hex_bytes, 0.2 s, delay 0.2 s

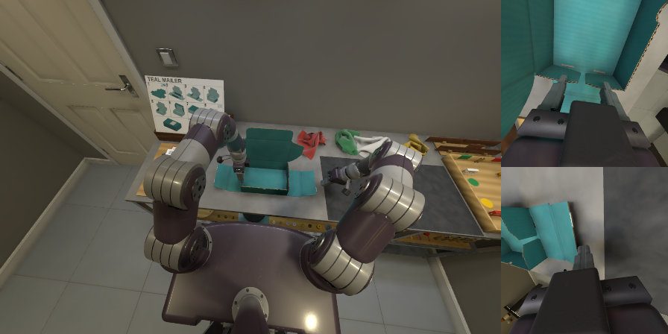R 377 802 407, -42 90 14, 90 42 -3, 0. L -46 775 457, 5 100 1, -8 2 -100, 65. Base. Head 6 58. Camera 858, 0 85 53, 100 0 0

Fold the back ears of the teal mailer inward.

81786793D76F7E281CFFF8008008008008008004AB800800800800800
